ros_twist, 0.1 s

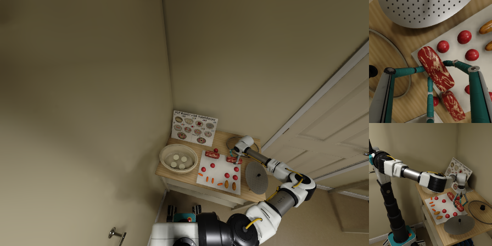R 518 -445 75, 0 0 -100, -26 97 0, 44, tips 0 -22 196, 41 20 200, -15 8 196. Base. Camera 50 -13 1195, 61 1 -79, 0 -100 -1

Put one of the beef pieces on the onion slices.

twist: {linear: {x: -0.018, y: 0.193, z: 0.141}, angular: {x: 0.00, y: 0.00, z: 0.00}}
gripper: {position: 0.029}
thumb: {thumb_x: 0.000, thumb_y: 0.000, thumb_z: 0.000}
index: {index_x: 0.000, index_y: 0.000, index_z: 0.000}
middle: {middle_x: 0.000, middle_y: 0.000, middle_z: 0.000}
cmd_vel: {linear: {x: 0.000, y: 0.000}, angular: {z: 0.00}}
